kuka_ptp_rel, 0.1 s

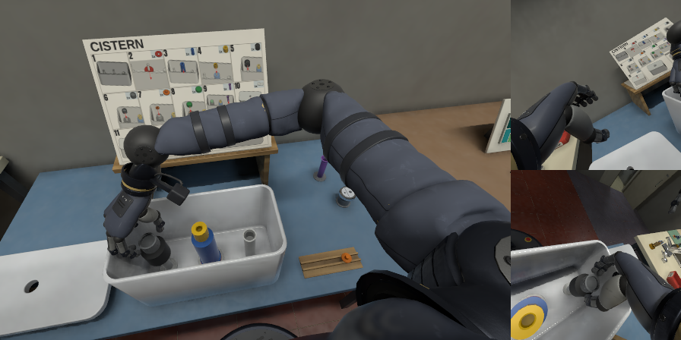R joints 84 16 -94 96 103 -57 -38, 414 85 193, 4 -6 -100, -37 93 -7, 48, tips 15 16 124, 24 78 126, 6 79 125, -10 41 66, -21 39 59. L joints -51 62 65 125 -70 40 161, 429 381 363, 47 -36 -81, -77 28 -57, 65, tips 15 -6 124, 21 -86 126, 4 -87 126, -13 -87 122, -27 -87 110. Torso joints 700. Base. Head -26 49. Camera 120 -34 668, 59 -28 -76, -44 -90 0

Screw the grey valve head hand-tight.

R: PTP_REL {A1 -0.87, A2 -2.97, A3 1.19, A4 -4.72, A5 2.75, A6 -7.03, A7 -12.20}
R: GRIP(48.4)
